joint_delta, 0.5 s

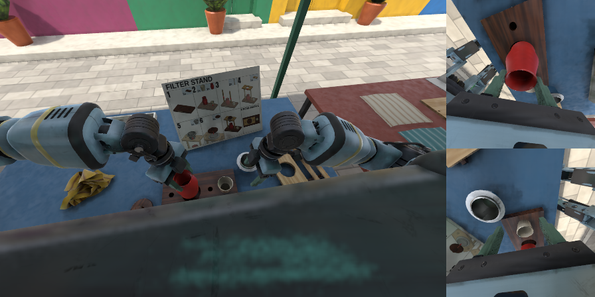R joints 62 47 -62 131 70 -89 -16, 328 -142 129, -1 26 -97, -100 0 1, 75. L joints 103 37 -103 123 -91 67 145, 333 83 146, -12 -22 -97, 87 -50 1, 58. Torso joints 486. Base. Camera 125 -11 597, 56 -9 -83, -16 -99 0

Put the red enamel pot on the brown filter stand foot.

L465493483487465478499488 B500500500
